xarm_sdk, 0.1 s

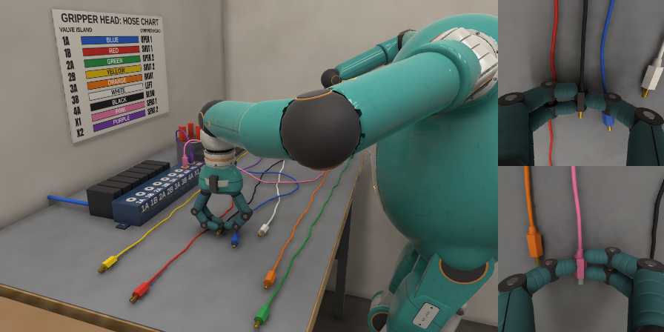R 323 -415 10, 1 1 -100, 99 11 1, 7, tips 0 -13 129, 12 12 130, -12 11 130. L 407 317 9, 1 -3 -100, -100 -5 -1, 7, tips 0 12 129, 12 -12 130, -12 -12 130. Base. Camera 97 968 391, 34 -88 -32, -93 -36 -1
right.set_servo_cartesian([323.2, -415.3, 9.5, 179.5, -0.2, 96.4])
right.set_gripper_position(48)
right.move_thumb(0.0, -12.9, 128.7)
right.move_index(11.5, 11.5, 129.7)
right.move_middle(-11.5, 11.1, 129.6)
left.set_servo_cartesian([407.2, 317.3, 9.0, -179.7, -1.9, -87.2])
left.set_gripper_position(48)
left.move_thumb(0.0, 12.3, 128.7)
left.move_index(11.5, -12.0, 130.0)
left.move_middle(-11.5, -11.8, 129.6)
base.move(0.0, 0.0, 0.0)

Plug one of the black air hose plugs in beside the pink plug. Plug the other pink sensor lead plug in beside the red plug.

right.set_servo_cartesian([337.2, -400.2, 32.6, 178.6, -6.2, 94.5])
right.set_gripper_position(0)
right.move_thumb(0.0, 1.5, 118.8)
right.move_index(11.5, -0.2, 122.9)
right.move_middle(-11.5, -0.4, 123.4)
left.set_servo_cartesian([415.3, 309.5, 31.1, -179.1, -8.6, -86.2])
left.set_gripper_position(0)
left.move_thumb(0.0, -3.7, 117.6)
left.move_index(11.5, 3.0, 122.0)
left.move_middle(-11.5, 2.2, 122.6)
base.move(-0.1, -0.1, 0.0)
